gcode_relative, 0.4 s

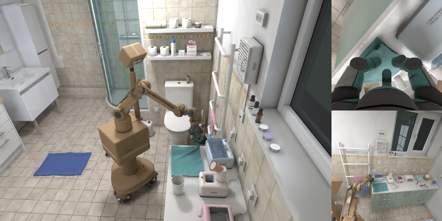R 689 263 82, 45 -20 -87, 79 -38 49, 25, tips 0 -24 118, 20 11 117, -20 11 117. Camera 1516 -714 1164, -65 54 -54, 65 76 -4

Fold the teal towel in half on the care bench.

G91 G1 X4.9 Y20.1 Z-27.2 A3.9 B-13.0 C-15.7 S33.8
M100 (thumb) 0.0 -2.9 2.3
M100 (index) 4.3 1.8 3.0
M100 (middle) -3.4 1.9 3.0
